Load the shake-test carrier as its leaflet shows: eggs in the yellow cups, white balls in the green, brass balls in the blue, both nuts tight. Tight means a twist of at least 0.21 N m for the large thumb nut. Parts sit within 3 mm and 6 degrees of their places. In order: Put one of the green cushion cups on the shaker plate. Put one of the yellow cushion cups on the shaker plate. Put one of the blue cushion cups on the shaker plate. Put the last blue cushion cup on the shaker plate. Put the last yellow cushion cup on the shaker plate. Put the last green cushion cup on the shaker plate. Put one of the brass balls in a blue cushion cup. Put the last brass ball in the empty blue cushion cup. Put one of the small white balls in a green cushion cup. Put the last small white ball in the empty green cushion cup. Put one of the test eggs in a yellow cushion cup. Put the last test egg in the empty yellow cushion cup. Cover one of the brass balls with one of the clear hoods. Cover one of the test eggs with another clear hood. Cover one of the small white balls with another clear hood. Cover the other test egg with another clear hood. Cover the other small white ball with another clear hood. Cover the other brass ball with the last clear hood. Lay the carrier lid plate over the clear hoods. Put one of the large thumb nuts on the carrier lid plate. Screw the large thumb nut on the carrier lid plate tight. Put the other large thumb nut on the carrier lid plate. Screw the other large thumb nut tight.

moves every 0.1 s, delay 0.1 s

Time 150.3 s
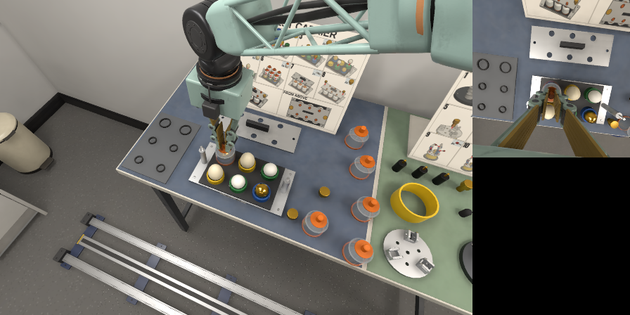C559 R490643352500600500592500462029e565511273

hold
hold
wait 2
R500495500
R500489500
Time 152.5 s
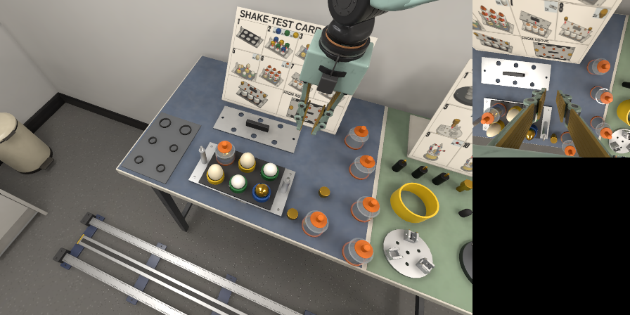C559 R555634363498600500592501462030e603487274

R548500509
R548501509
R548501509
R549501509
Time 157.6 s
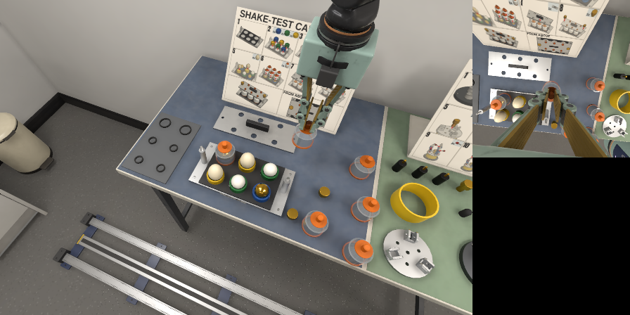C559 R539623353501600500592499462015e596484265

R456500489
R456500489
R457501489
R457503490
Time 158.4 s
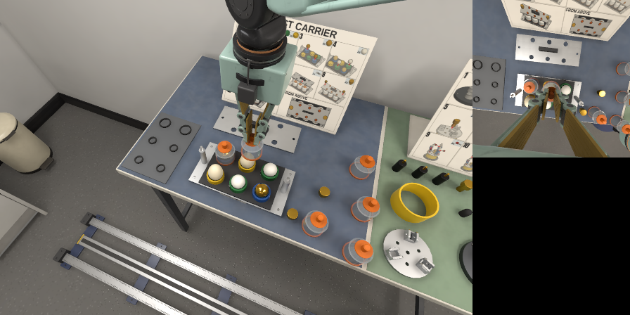C559 R508628345502600500592498462015e577495266

R499523499
R501517500
R501512501
R500507500
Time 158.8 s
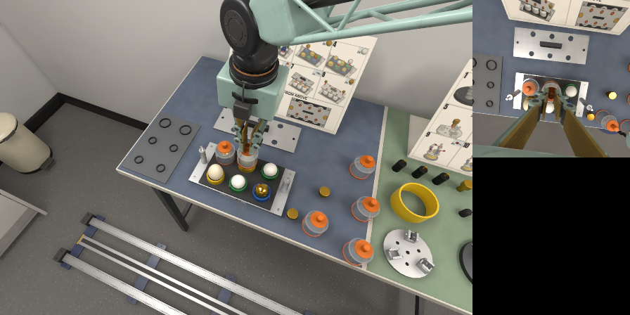C559 R507637345500600500592500462015e576497267

hold
hold
hold
hold
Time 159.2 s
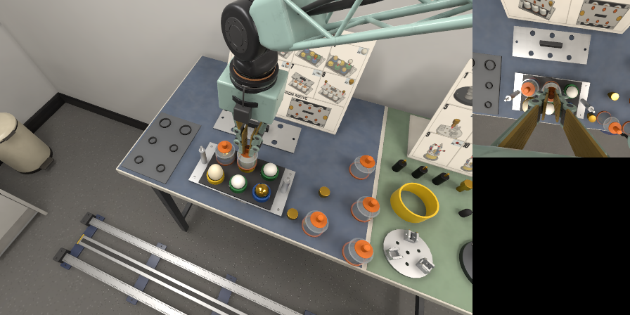C559 R507638345500600500592500462015e576497267

hold
R501501500
R501502500
R500503500
R500503500
R500504500
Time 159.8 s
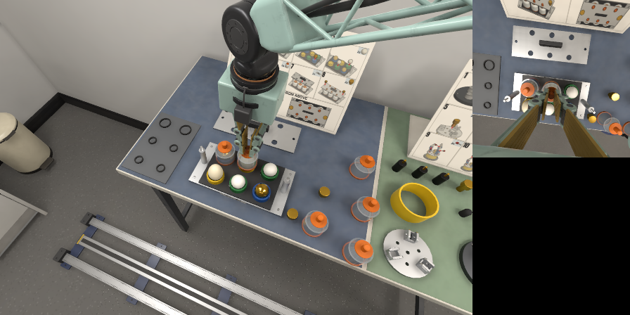C559 R507639345500600500592500462015e576497268

R500504500
R500504500
R500504499
R500505499
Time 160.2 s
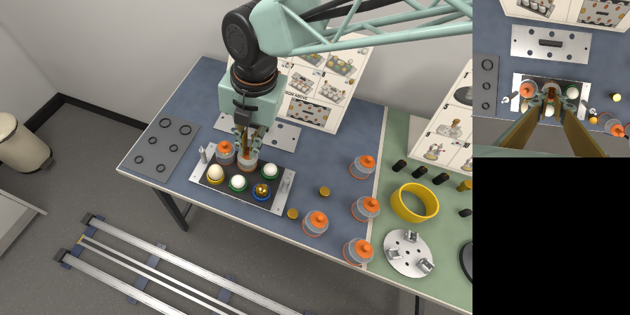C559 R507641345500600500592500462015e575498268

R500504500
R500503501
R500502500
R500502500
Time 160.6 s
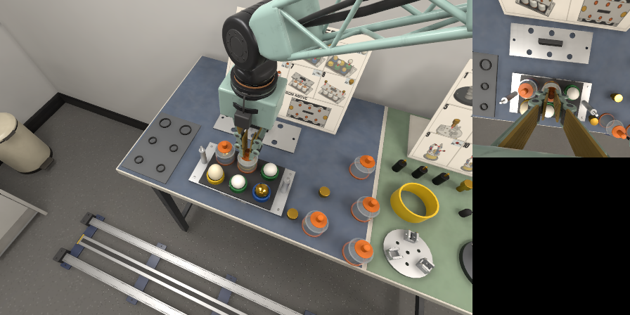C559 R507642345500600500592500462015e575499269

R500501500
hold
hold
hold
R500500500500500500515
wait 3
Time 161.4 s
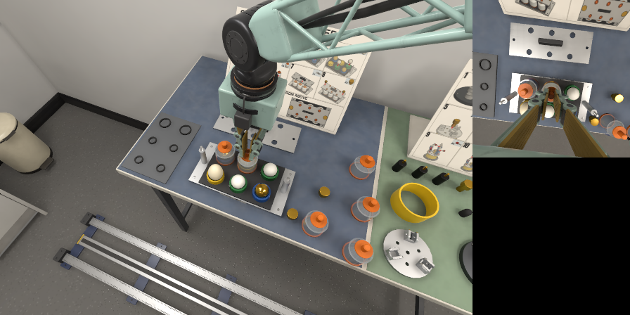C559 R507643345500600500592500462024e575499269

hold
hold
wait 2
R500495500
R500489499
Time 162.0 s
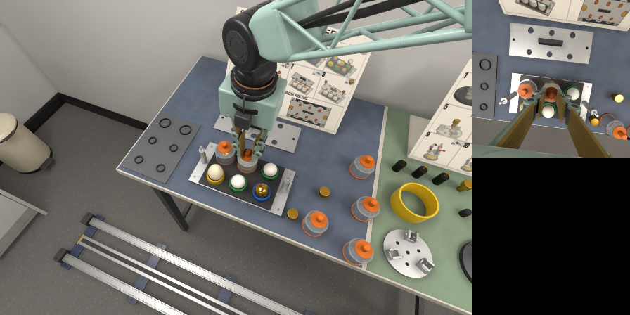C559 R507641345500600500592500462030e575498269

R502482499
R505479500
R517482501
R530488500
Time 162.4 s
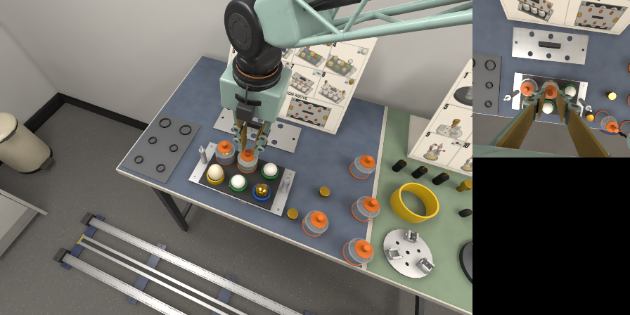C559 R510634345500600500592500462030e579494266

R542494500
R548498499
R550501499
R550502499
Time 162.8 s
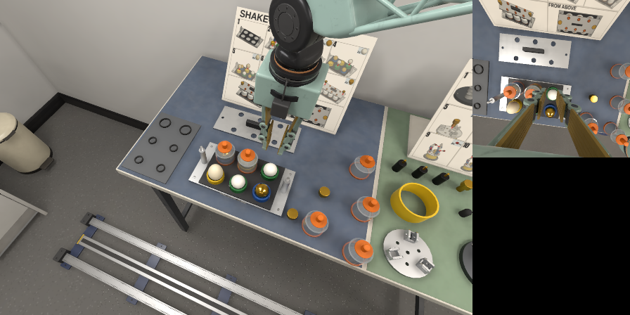C559 R532633344499600500592501462030e591486264

R551502500
R551501500
R550501499
R550501499
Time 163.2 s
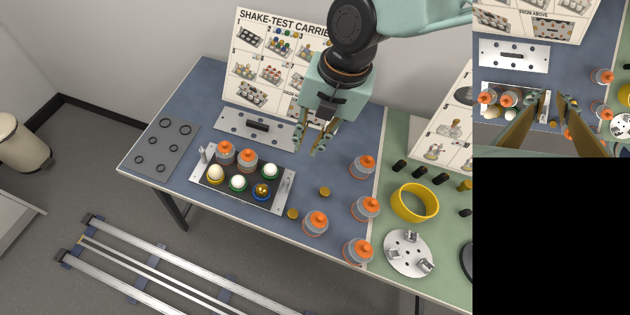C559 R551634344498600500592502462030e603479263

R549501499
R549501499
R550501499
R551501500
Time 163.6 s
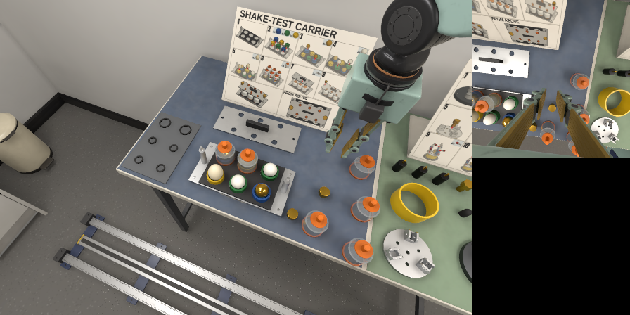C559 R575634343498600500592502462030e614474261

R549501500
R544503500
R534511500
R523519500
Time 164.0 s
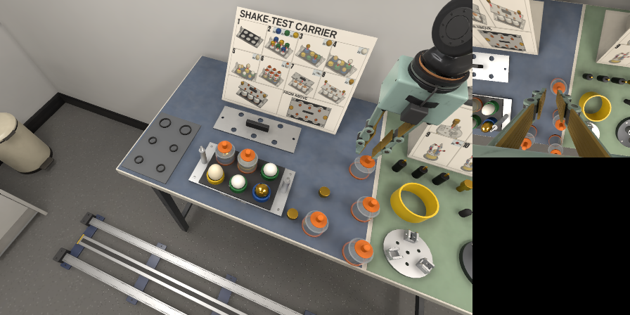C559 R591636343498600500592502462030e623472261

R511524501
R503522500
R500517500
R500512500
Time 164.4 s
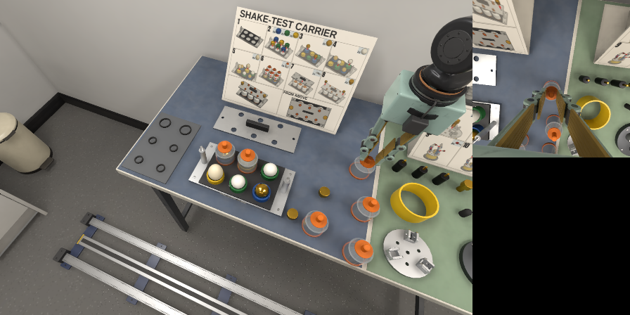C559 R594645343500600499592500462030e622476267

R500506500
hold
hold
R499500500500500500479
hold
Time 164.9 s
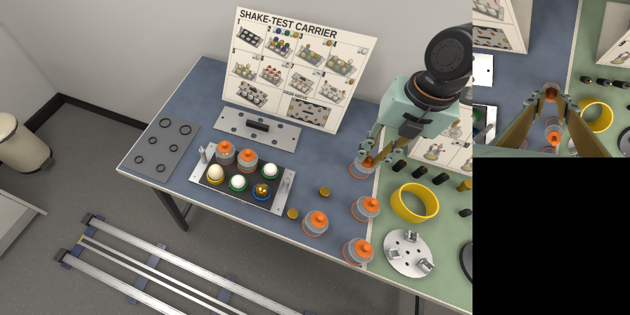C559 R594647343500600500592500462030e622476267

hold
hold
hold
hold
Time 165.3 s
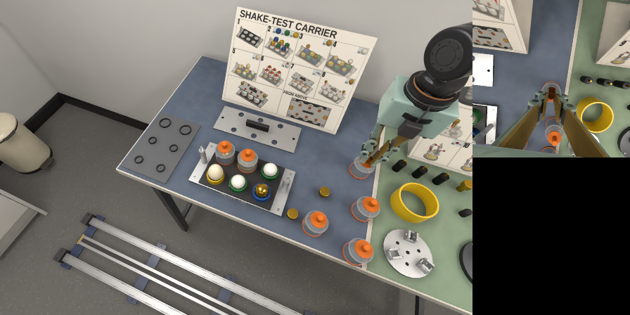C559 R594647343500600500592500462015e622476267

R501500500500500500494
hold
R500500500
hold
hold
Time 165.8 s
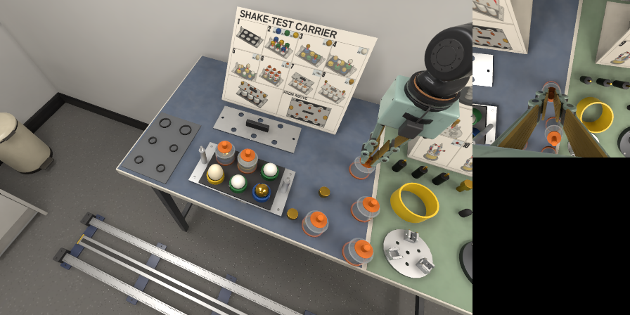C559 R594647343500600500592500462015e622476267

hold
hold
R500495500
R500489500
R500481499
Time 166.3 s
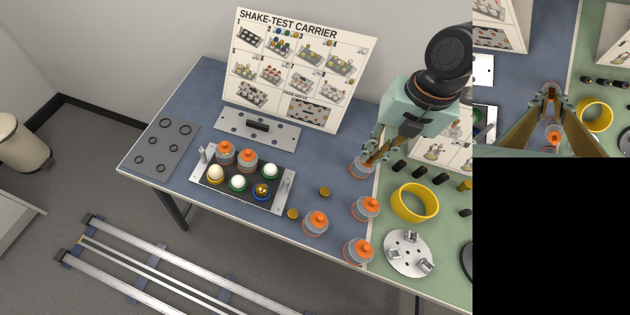C559 R594644343500600500592500462015e622475266

R500475500
R500468500
R499464500
R494462500
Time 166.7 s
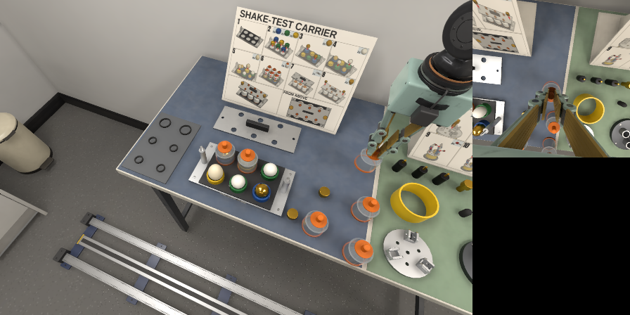C559 R594632343500600500592500462015e625470259

R487464502
R473476503
R461490504
R455499505
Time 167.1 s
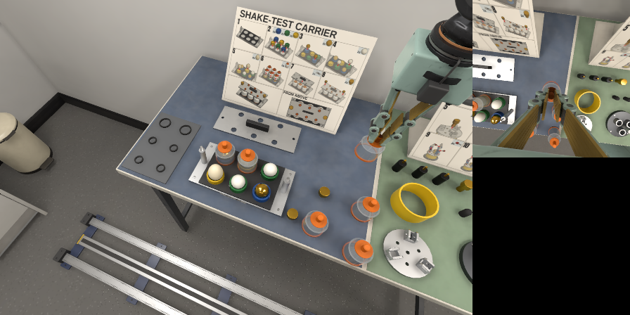C559 R583621344500600500592500462015e621469255

R455501505
R455501505
R455502504
R455501502
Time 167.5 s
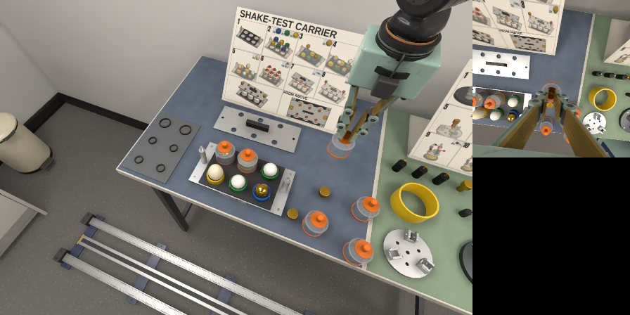C559 R562621346501600499592498462015e611474259

R455501500
R456501495
R456501490
R457500488
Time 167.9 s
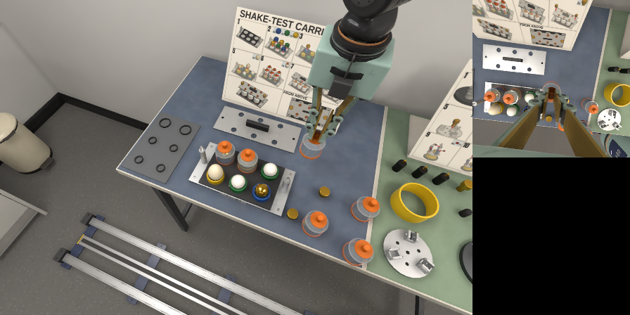C559 R545621344501600499592499462015e601478259

R457500488
R458504487
R461511488
R474521492
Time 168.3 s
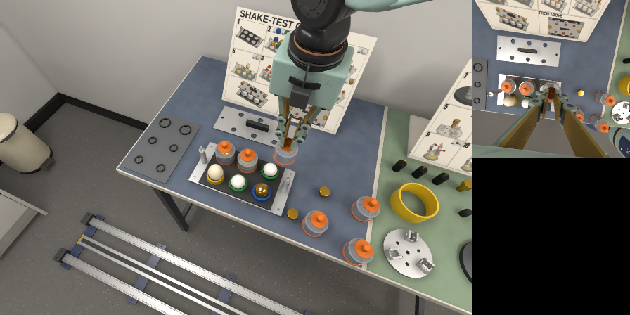C559 R526624339502600500592498462015e591482259

R487528496
R496529499
R499524500
R501517500
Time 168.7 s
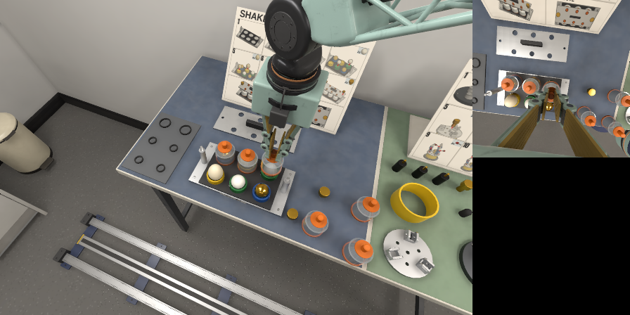C559 R524634338500600499592499462015e586486262

R501512500
R500506500
R500502500
hold
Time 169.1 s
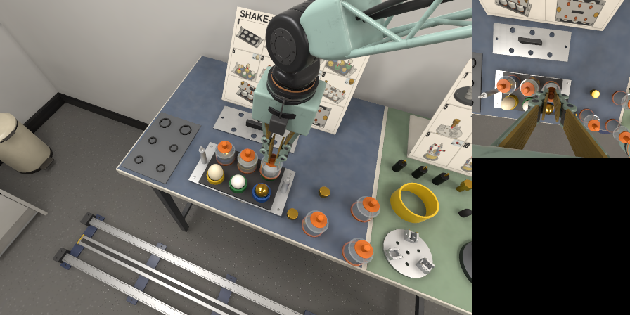C559 R524638338500600500592500462015e586487263

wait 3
R500501501
R500502501
hold
R501502500
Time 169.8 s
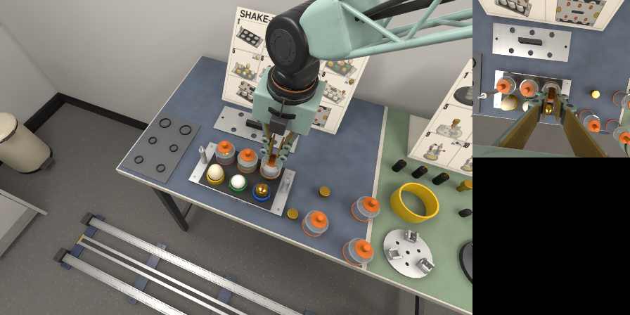C559 R524638338500600499592500462015e586488263

R501503500
R500504500
R500504500
R500504500
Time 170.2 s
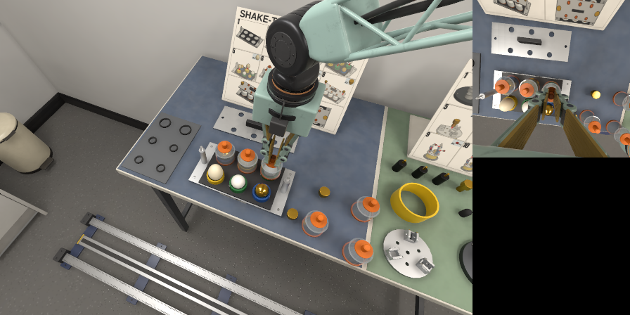C559 R524640338500600500592500462015e585488264

R500505500
R500505500
R500504500
R500502500
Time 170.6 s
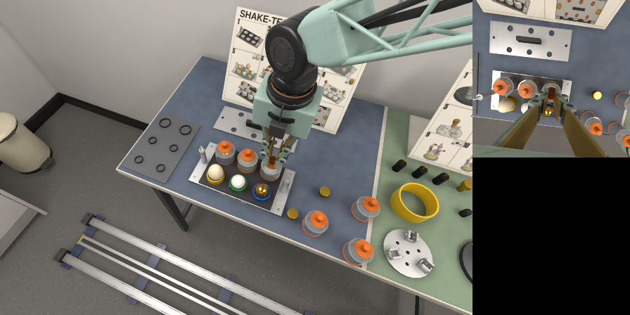C559 R524642338500600500592500462015e585489264

R500502500
hold
hold
hold
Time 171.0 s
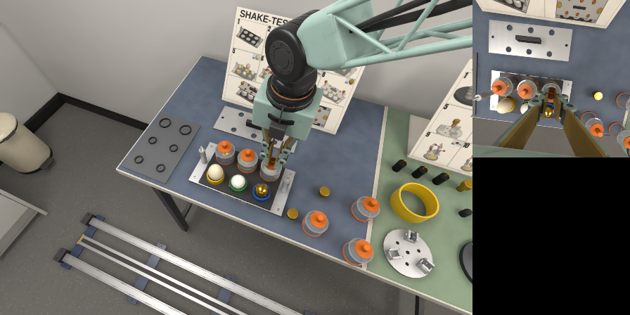C559 R524643338500600500592500462015e585489264

hold
R500500500500500500515
hold
hold
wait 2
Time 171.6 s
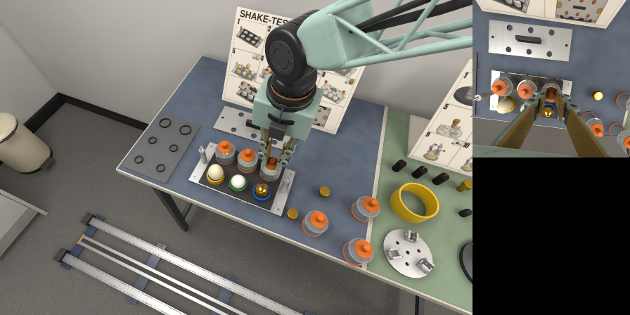C559 R524643338500600500592500462030e585489264

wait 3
R500495500
R500489500
R501482499
R504480498
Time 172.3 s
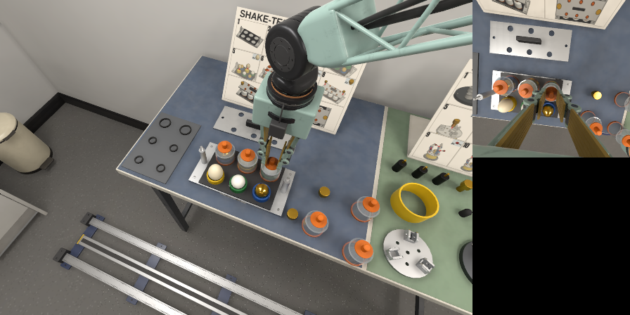C559 R524638338500600500592500462030e586487263

R514483494
R525488489
R534494485
R540498482
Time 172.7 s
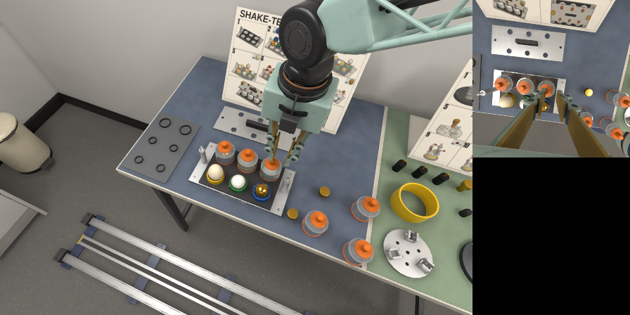C559 R531633335499600500592501462030e593480258

R543501481
R543501481
R543501481
R543501481
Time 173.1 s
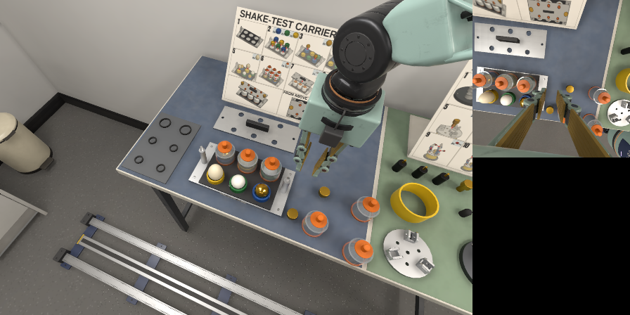C559 R549633327498600501592502462030e604472251

R544501481499500498500
R543501482
R543501483
R543501482
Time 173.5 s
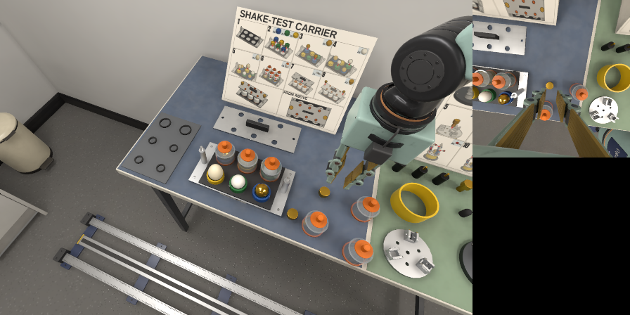C559 R568634318498600501592502462030e614466245

R541502482
R537504484
R527512488
R517521493
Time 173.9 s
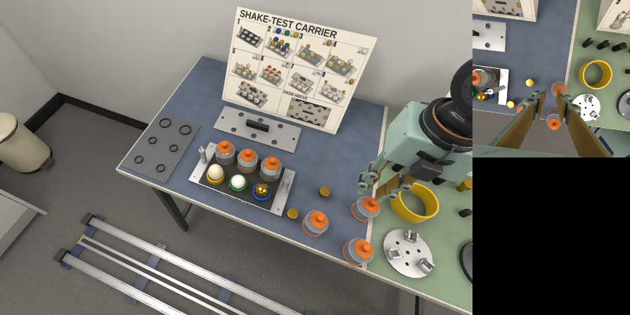C559 R585635311498600501592502462030e622462242

R507524497
R502521499
R501517499
R500512501
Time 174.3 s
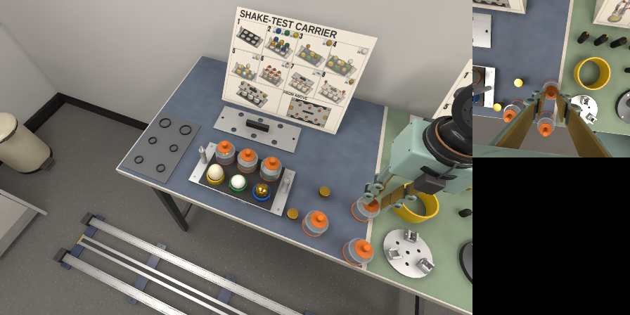C559 R587645310500600500592500462030e619466248

R500506500
hold
R500500500500500500490
R500500500500500500479
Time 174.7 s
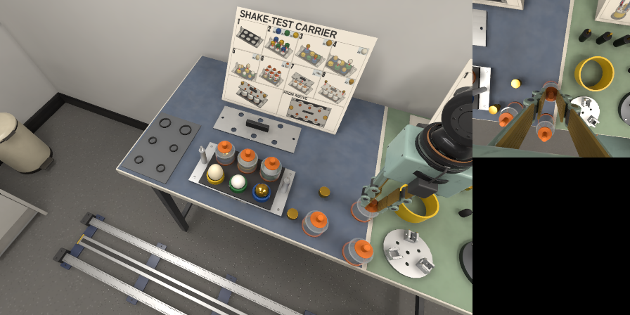C559 R588647310500600500592500462030e619466249

hold
R500500500
hold
hold
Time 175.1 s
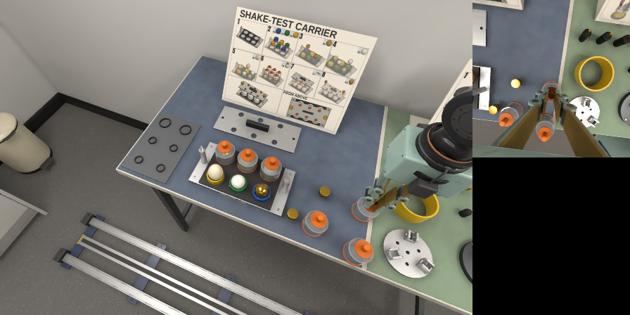C559 R588647310500600500592500462015e619466249

hold
R500500500500500500494
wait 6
R500495500
R500488500
R500480500
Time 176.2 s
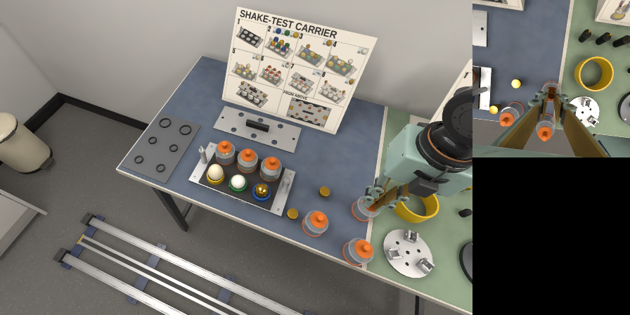C559 R588645310500600500592500462015e619465247

R500476500
R500469500
R499464500
R495459500
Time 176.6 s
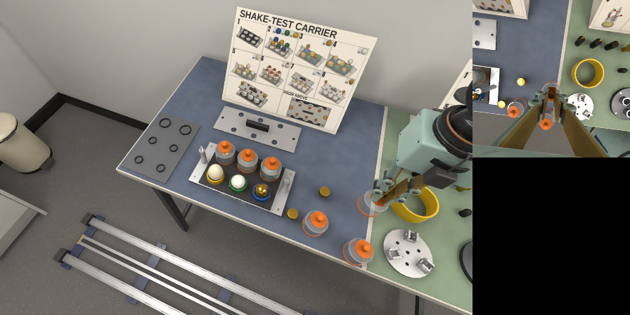C559 R587632310500600500592500462015e624460238

R489461500
R475472498
R462487497
R454497497
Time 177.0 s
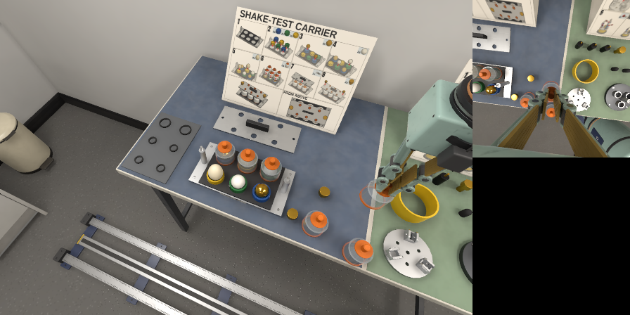C559 R575619309501600500592499462015e623458232

R453500497
R454501497
R454501498
R454500501
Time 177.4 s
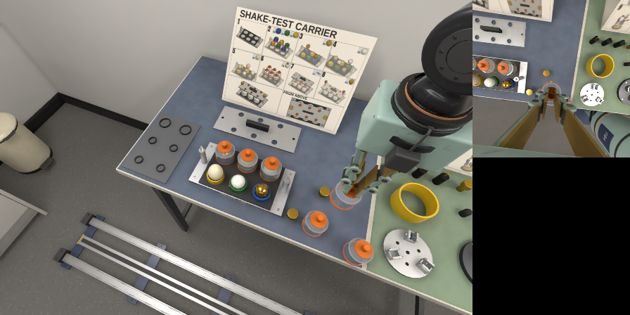C559 R556619308502600500592498462015e613462234

R454501506
R455501511
R456502515
R457502517
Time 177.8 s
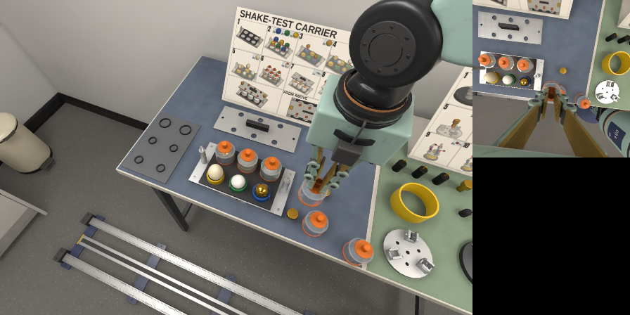C559 R539619312502600499592498462015e602467240

R457503517
R457503516
R457502517
R457502518
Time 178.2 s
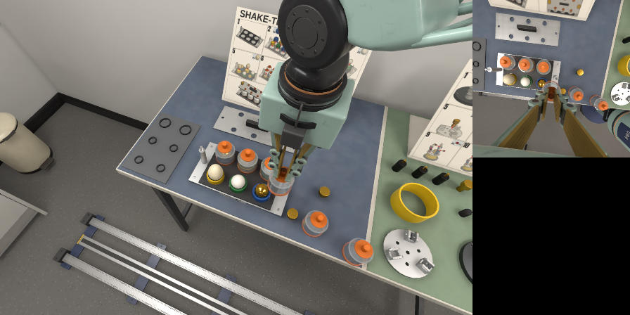C559 R519619321502600499592498462015e590476247

R457501517
R456501517
R457501517
R456501517
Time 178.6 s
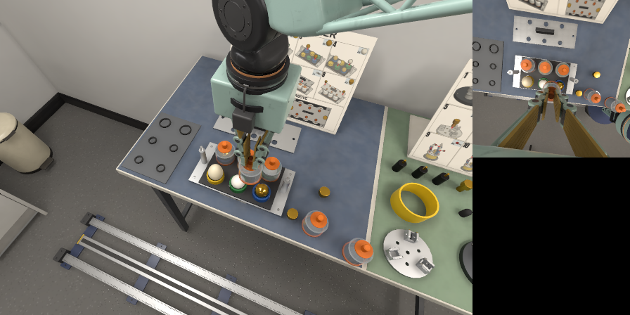C559 R503619327502600499592498462015e578486253

R457502517
R459507516
R463515515
R475525510
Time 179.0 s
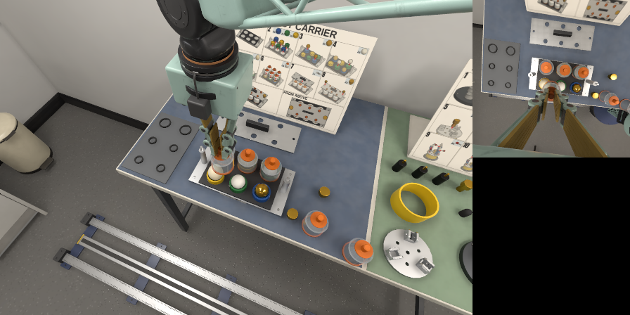C559 R484623335502600498592498462015e566498260

R489531504
R498530500
R501525500
R502518500
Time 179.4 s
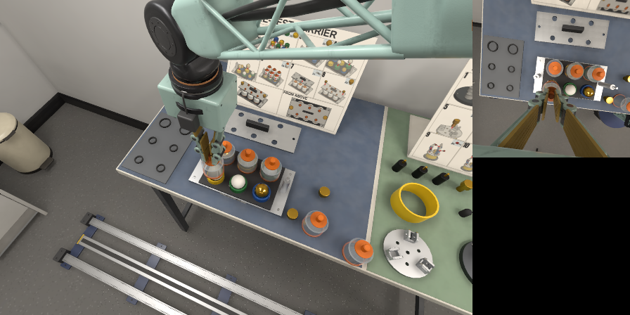C559 R483635335500600500592499462015e563503262

R501512500
R501506499
R500503500
hold
